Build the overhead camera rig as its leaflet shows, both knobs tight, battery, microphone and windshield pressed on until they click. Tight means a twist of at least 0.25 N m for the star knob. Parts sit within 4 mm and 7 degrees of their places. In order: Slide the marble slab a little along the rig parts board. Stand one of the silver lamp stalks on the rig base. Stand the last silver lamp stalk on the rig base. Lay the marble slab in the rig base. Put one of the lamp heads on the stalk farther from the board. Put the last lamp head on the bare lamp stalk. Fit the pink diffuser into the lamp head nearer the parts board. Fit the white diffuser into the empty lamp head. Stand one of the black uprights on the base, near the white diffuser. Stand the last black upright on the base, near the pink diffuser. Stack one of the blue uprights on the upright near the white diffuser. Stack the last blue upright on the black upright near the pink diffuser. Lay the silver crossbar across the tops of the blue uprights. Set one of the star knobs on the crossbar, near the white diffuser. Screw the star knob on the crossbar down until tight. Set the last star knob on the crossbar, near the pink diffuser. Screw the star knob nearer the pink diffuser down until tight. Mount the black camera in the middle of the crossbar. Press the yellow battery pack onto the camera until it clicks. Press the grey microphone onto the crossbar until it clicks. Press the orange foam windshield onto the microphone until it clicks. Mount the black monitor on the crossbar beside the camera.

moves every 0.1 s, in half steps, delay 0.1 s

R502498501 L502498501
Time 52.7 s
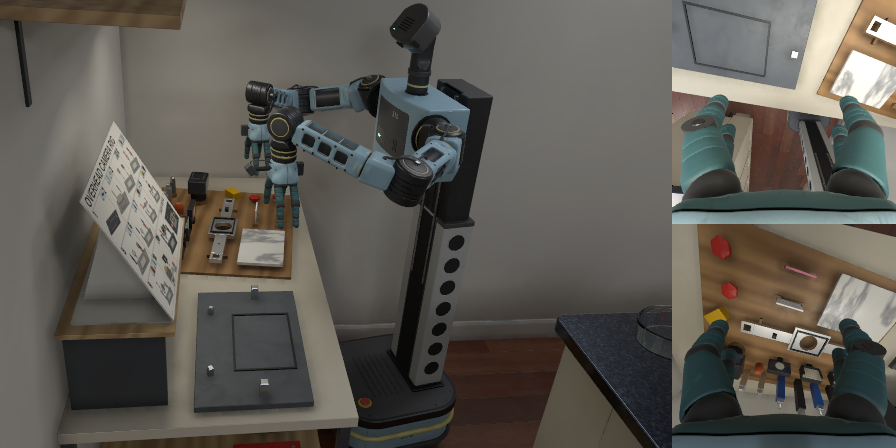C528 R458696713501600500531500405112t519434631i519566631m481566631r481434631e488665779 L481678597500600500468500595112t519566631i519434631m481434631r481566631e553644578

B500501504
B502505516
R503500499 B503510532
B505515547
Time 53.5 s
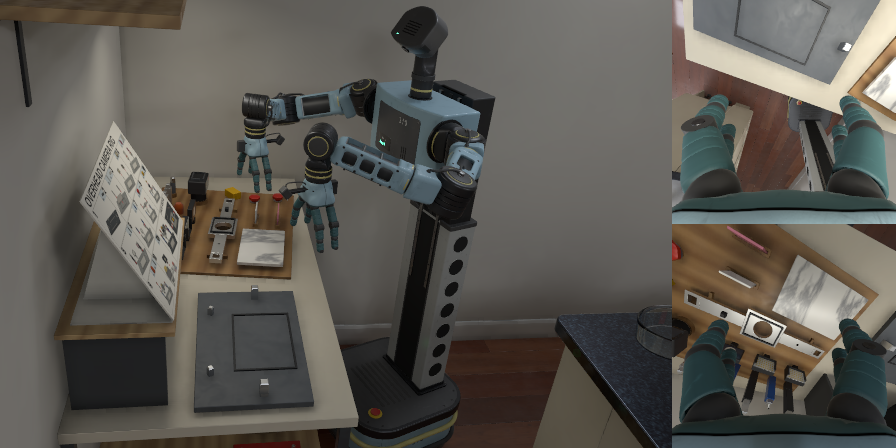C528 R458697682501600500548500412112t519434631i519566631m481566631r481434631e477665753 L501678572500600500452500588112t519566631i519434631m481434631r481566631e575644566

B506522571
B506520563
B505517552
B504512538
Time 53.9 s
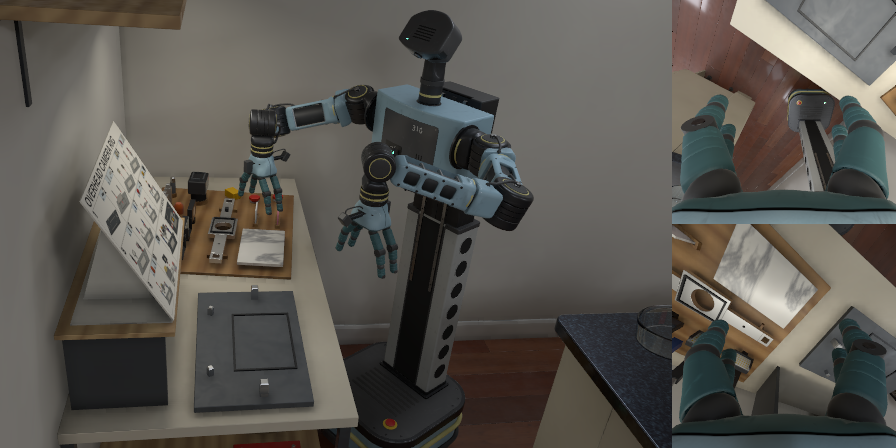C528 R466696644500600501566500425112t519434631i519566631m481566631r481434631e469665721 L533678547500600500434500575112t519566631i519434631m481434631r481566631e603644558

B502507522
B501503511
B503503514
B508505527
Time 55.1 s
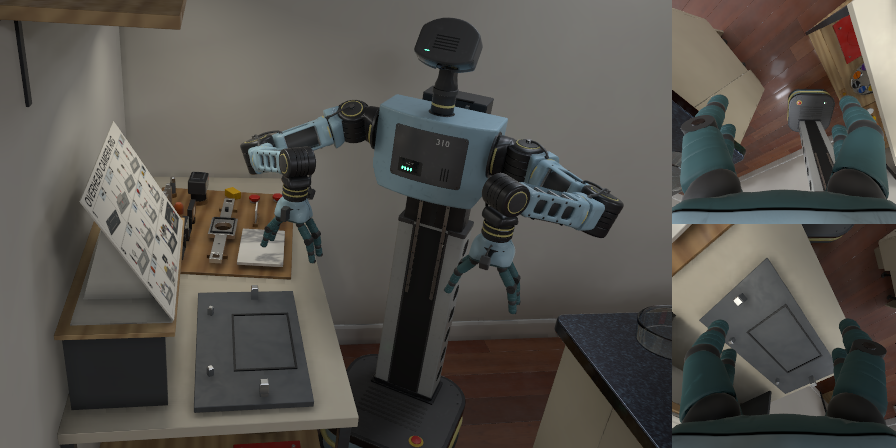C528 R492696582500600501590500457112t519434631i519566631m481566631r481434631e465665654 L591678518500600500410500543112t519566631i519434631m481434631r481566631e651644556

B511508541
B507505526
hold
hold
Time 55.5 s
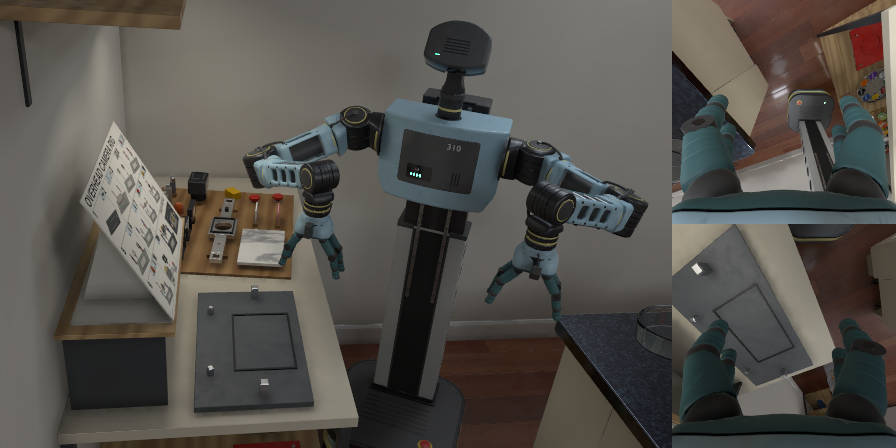C528 R502696567500600501594500466112t519434631i519566631m481566631r481434631e468665633 L608678514500600500406500533112t519566631i519434631m481434631r481566631e666644559

hold
hold
hold
hold
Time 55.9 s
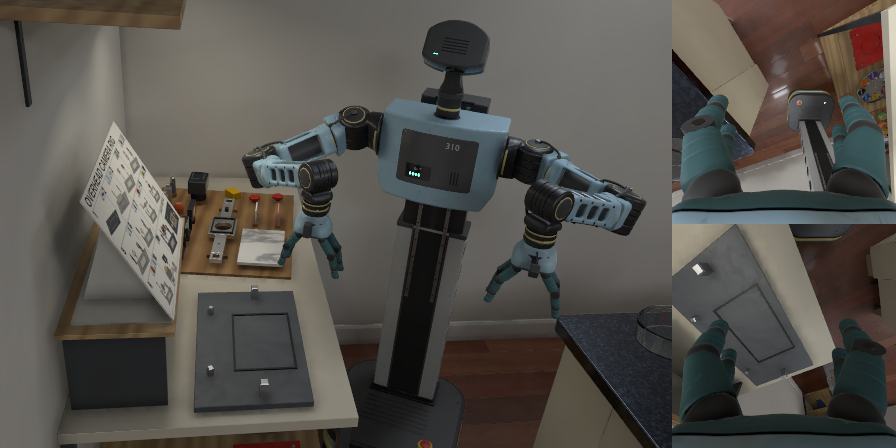C528 R501696568500600500594500466112t519434631i519566631m481566631r481434631e468665632 L607678515500600500406500533112t519566631i519434631m481434631r481566631e666644559

hold
hold
hold
Rt500497499i500503499m500503499r500497499
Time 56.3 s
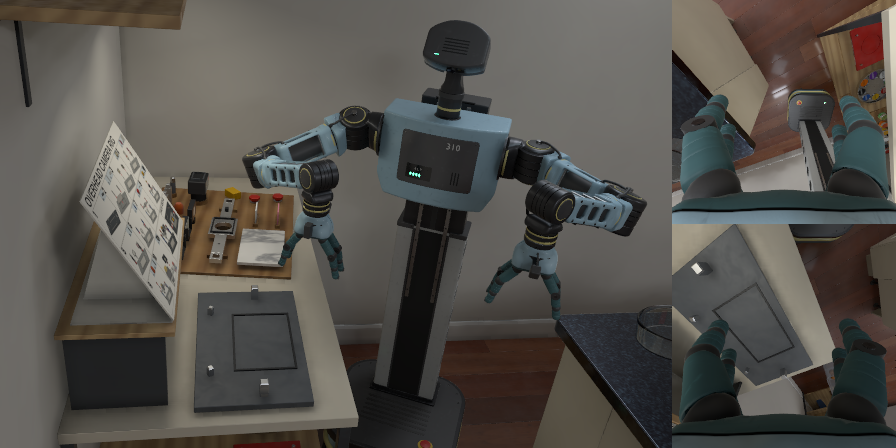C528 R502696567500600500594500466112t519434631i519566631m481566631r481434631e468665632 L607678515500600500406500533112t519566631i519434631m481434631r481566631e666644559

Rt500489494i500512494m500512494r500488494
Rt500479488i500521488m500521488r500479488
Rt500476484i500525484m500525484r500475484
Rt500482487i500520486m500520486r500480486
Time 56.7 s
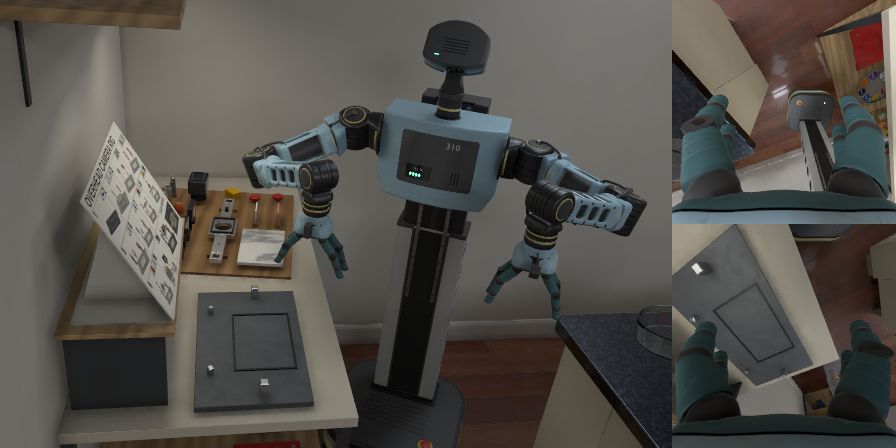C528 R501696567500600501594500466112t519419624i519579625m481579625r481421625e468665632 L607678515500600500406500533112t519566631i519434631m481434631r481566631e666644559

Rt500490492
hold
hold
R495502511500498500500
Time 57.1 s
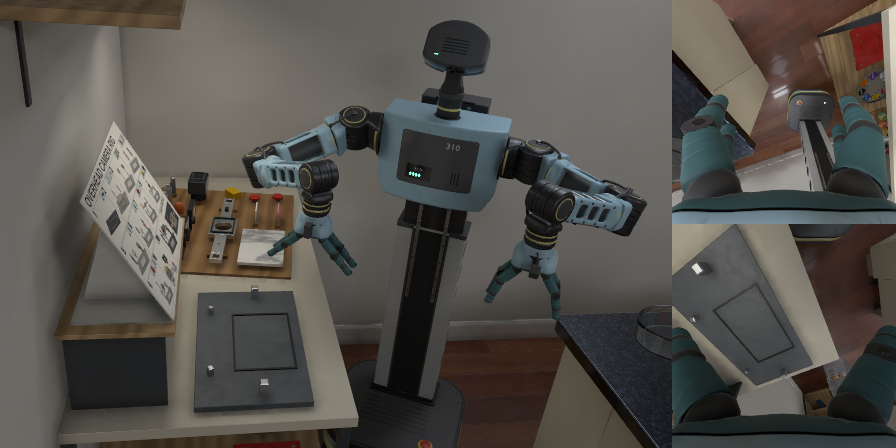C528 R501696567500600500594500466112t519405613i519594613m481594613r481406613e468665632 L607678515500600500406500533112t519566631i519434631m481434631r481566631e666644559

R489506524500496500500e486490525
R479512543500494500500e472476546
R473518559500492500500e465464565
R462524576500490500500
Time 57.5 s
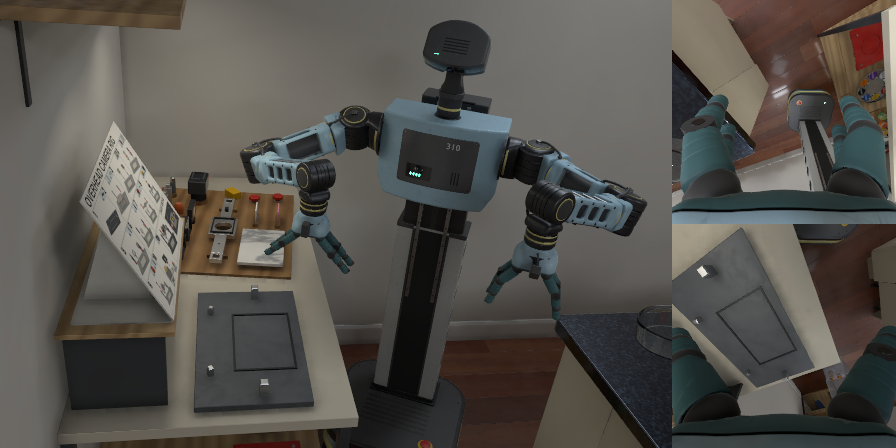C528 R499698571500600500595500469112t519405613i519594613m481594613r481406613e466663636 L607678514500600500406500533112t519566631i519434631m481434631r481566631e666644559

R456526589500488500500
R451530597501488498500
R449530600501486498500
R448532602503486499500
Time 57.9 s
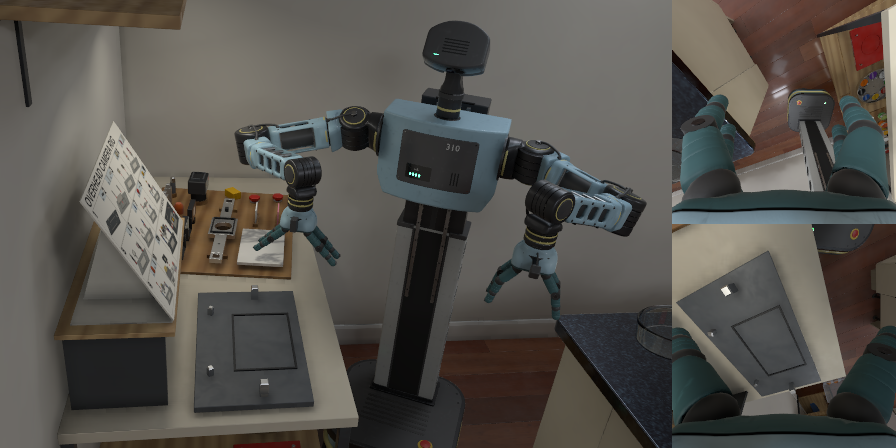C528 R492703586500600500597500475112t519405613i519594613m481594613r481406613e460658652 L607678515500600500406500533112t519566631i519434631m481434631r481566631e666644559

R447532604502486501500
R448532602502486501500
R448532602500486500500
R451532601500486500500
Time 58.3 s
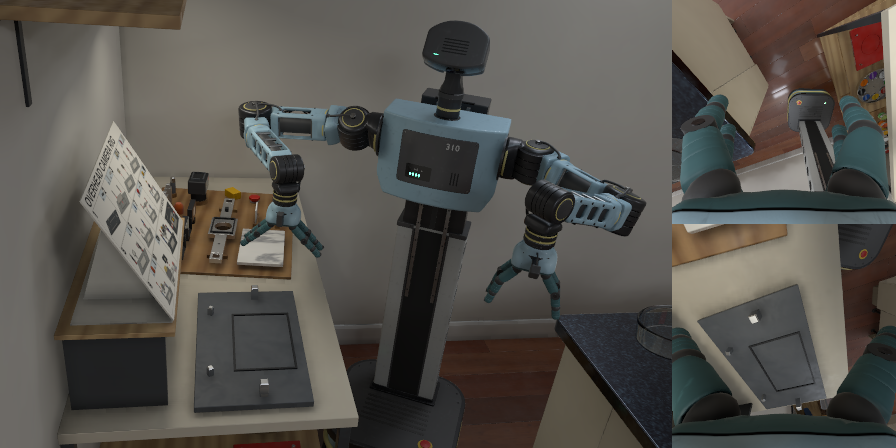C528 R483708600500600500598500482112t519405613i519594613m481594613r481405613e459649673 L607678515500600500406500533112t519566631i519434631m481434631r481566631e666644559

R451534604502486501500
R454534604502486501500
R458536604502486501500t500501500i500499500m500499500r500501500
R464536606500488500500t500503503i500495504m500495504r500505504
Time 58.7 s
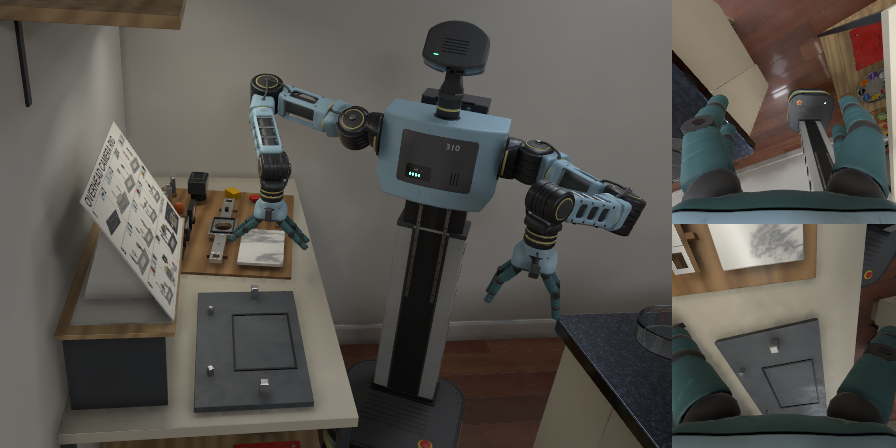C528 R473715620500600500600500492112t519405613i519594613m481594613r481405613e465635690 L607678515500600500406500533112t519566631i519434631m481434631r481566631e666644559

R471536607500490500500t500504503i500496503m500496503r500504503
R478536610500492500500t500506506i500490508m500490508r500510508
R487538611502494501500t500503502i500496503m500496503r500504503
R496538609502494501500t500502501i500498501m500498501r500502501
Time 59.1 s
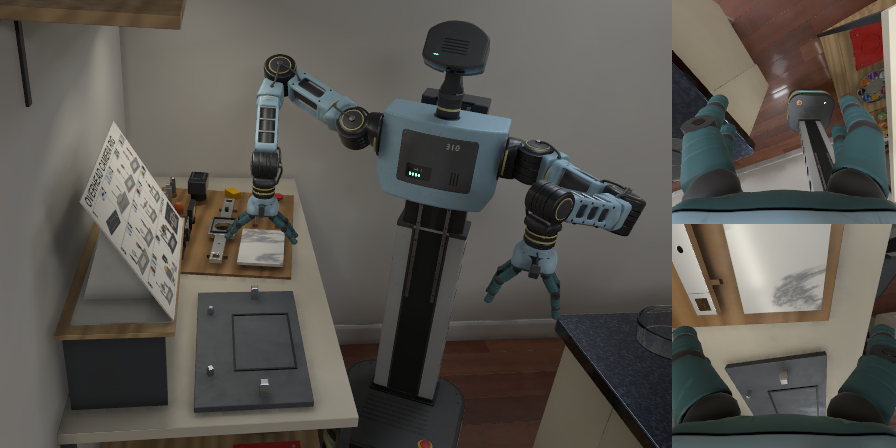C528 R468721637500600500600500498112t519410617i519588618m481588618r481412618e473623700 L607678515500600500406500533112t519566631i519434631m481434631r481566631e666644559

R503538605t500500499i500499500m500499500r500501500
R505534594500496500500t500502500
R506528583t500501501i500497502m500497502r500503502e526480515
R503520564t500510507i500483510m500483510r500518510
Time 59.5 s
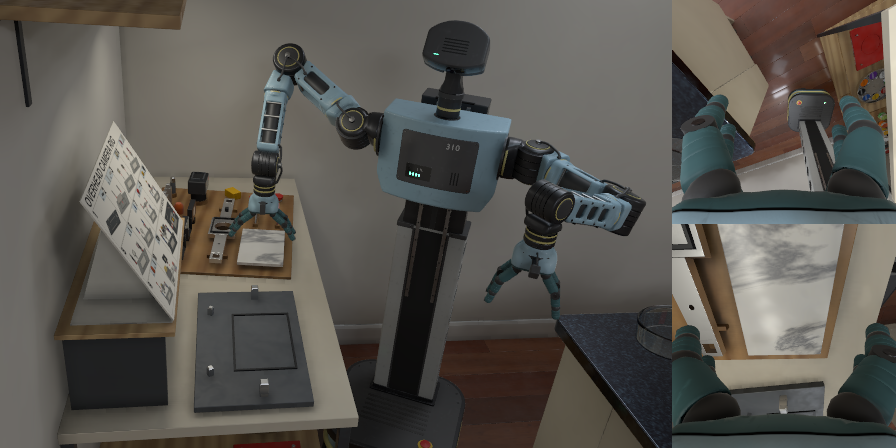C528 R468728655500600500600500501112t519412618i519586619m481586619r481414619e480616704 L607678515500600500406500533112t519566631i519434631m481434631r481566631e665644559

R503514547502498501500t500504503i500495503m500495503r500505503
R503510528t500512506i500483508m500483508r500517508
Rt500497498i500507495m500507495r500492495
R502500504t500496497
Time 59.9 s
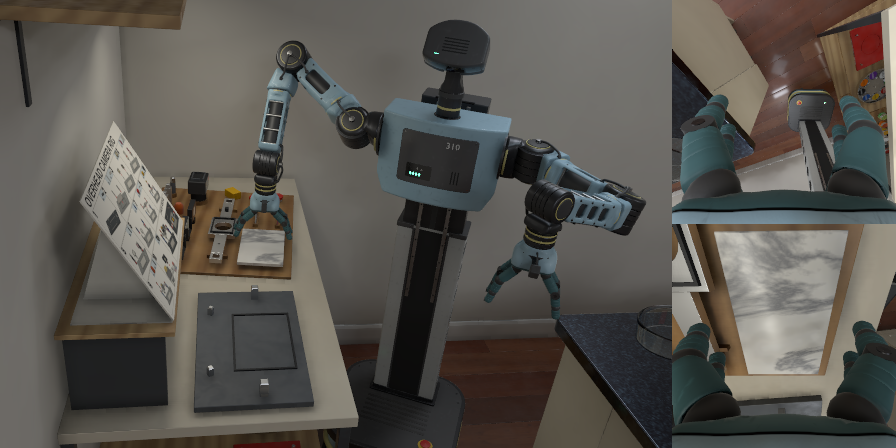C528 R468730662500600500600500502112t519421623i519574626m481574626r481426626e483614705 L607678515500600500406500533112t519566631i519434631m481434631r481566631e665644559

hold
hold
hold
hold
R499512502r500499499
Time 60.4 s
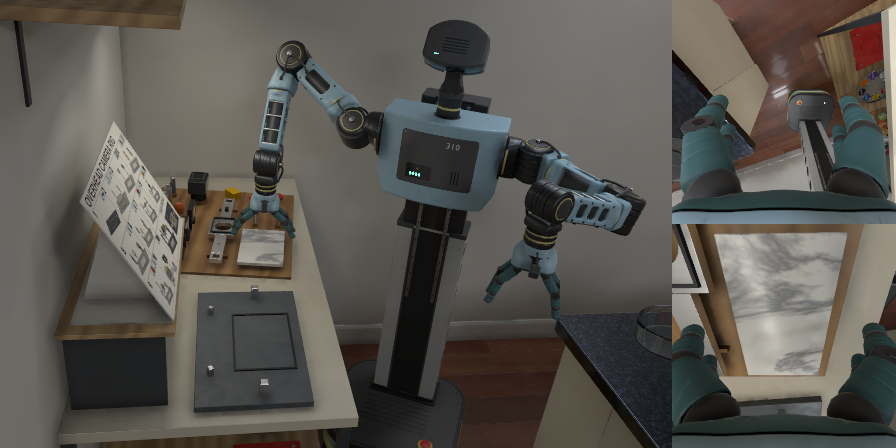C528 R468730662500600500600500502112t519415620i519584620m481584620r481415620e483614705 L607678515500600500406500533112t519566631i519434631m481434631r481566631e665644559

R499526502t500504502i500493504m500493504r500506503
R497538501501500498500i500497502m500497502r500504502
R499540502t500507504i500488506m500488506r500511506
R499538502t500503502i500499501m500498501r500502502
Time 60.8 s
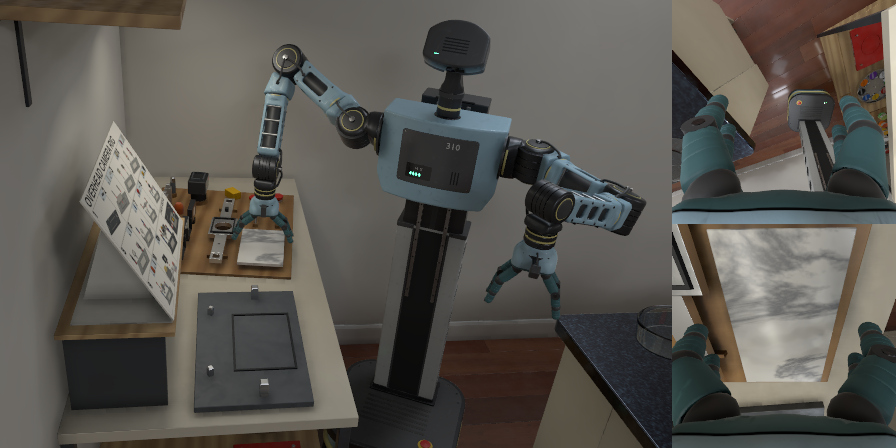C528 R468735662500600501600500502112t519419621i519580622m481580622r481419622e481616704 L607678515500600500406500533112t519566631i519434631m481434631r481566631e665644559

R501532503t500508504i500487506m500487506r500511505
R502528501t500499500i500501499m500502499r500499500
R502524501t500505503i500492504m500493504r500509504
R502516501t500498500i500505498m500505498r500497499
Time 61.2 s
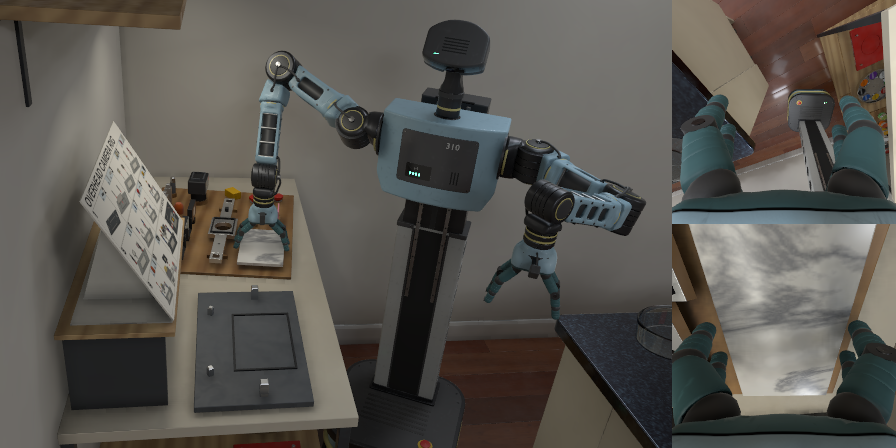C528 R467741662501600501600499502112t519423624i519573626m481574626r481425625e476620702 L607678515500600500406500533112t519566631i519434631m481434631r481566631e666644559

hold
Rt500498499i500505498r500495498
Rr500497498
Ri500501499r500499499
hold
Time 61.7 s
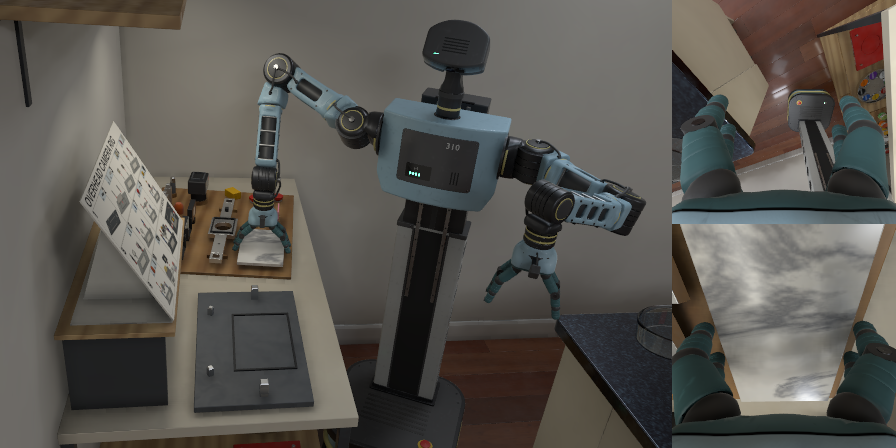C528 R467742662501600501600499502112t519422624i519578624m481577624r481422624e475622701 L607678515500600500406500533112t519566631i519434631m481434631r481566631e666644559

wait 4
R501498503t500503502i500497502m500496502r500503502
R501496503t500508504i500490505m500489505r500510505
Rt500511506i500491506m500490506r500510506
Rt500512505i500490506m500494504r500511506
Rt500506502i500492503m500491503r500508503
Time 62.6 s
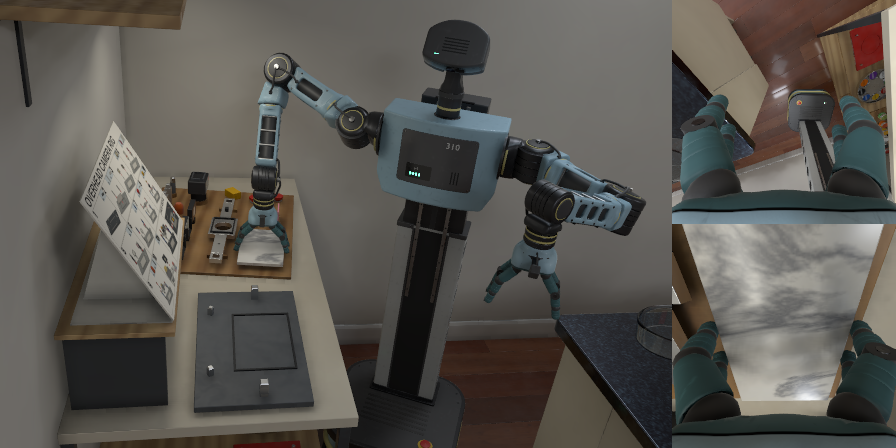C528 R467742662500600501600500502112t519428627i519573626m481573627r481427627e475621702 L607678515500600500406500533112t519566631i519434631m481434631r481566631e665644559

Rt500517505i500472507m500471507r500527507
Rt500530506i500452507m500451507r500546506
Rt500532506i500450506m500449506r500549505
hold
Rr500548505
hold
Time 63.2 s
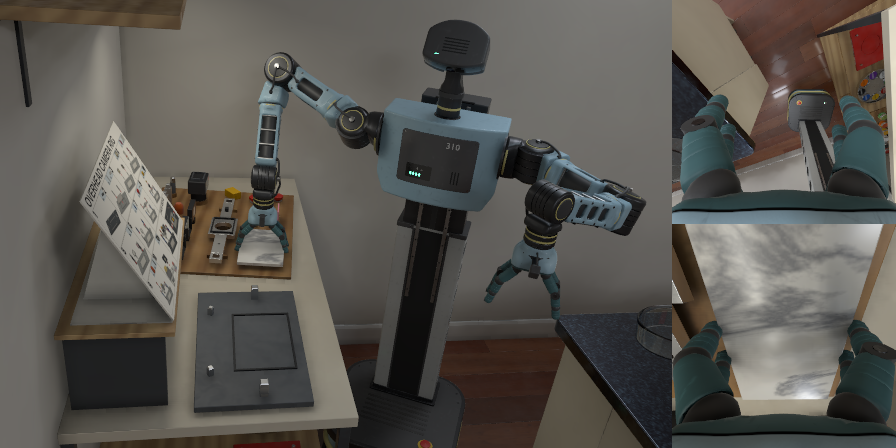C528 R467741662501600501600499502112t519431628i519572627m481572627r481430628e476621702 L607678515500600500406500533112t519566631i519434631m481434631r481566631e665644559

hold
R503492502
R503482502
R503472502
R504466501
R504464501
